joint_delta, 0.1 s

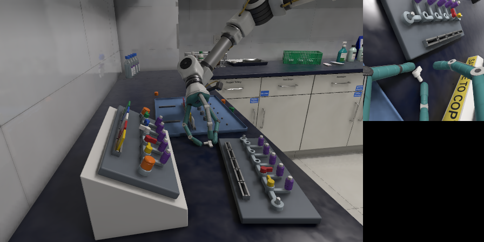R joints 68 66 -114 68 -10 54 117, 549 -331 19, 22 77 -60, 92 5 40, 39, tips 0 -24 198, 23 13 200, -22 14 199. Torso joints 442. Base. Camera 883 165 326, -41 -83 -38, -89 45 -2

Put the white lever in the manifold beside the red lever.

R495496500496502497495496t500501501i496497500m503496500 B500500500
